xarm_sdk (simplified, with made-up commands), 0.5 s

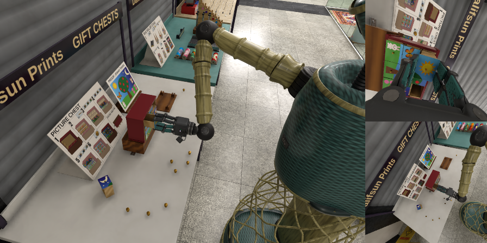R 703 -231 203, 97 -22 0, 0 0 100, 45. Base. Camera 621 647 987, -3 -75 -66, -100 0 5
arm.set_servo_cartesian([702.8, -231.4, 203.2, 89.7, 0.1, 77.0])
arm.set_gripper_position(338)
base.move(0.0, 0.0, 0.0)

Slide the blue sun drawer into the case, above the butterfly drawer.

arm.set_servo_cartesian([714.7, -234.2, 202.9, 89.7, 0.1, 77.0])
arm.set_gripper_position(268)
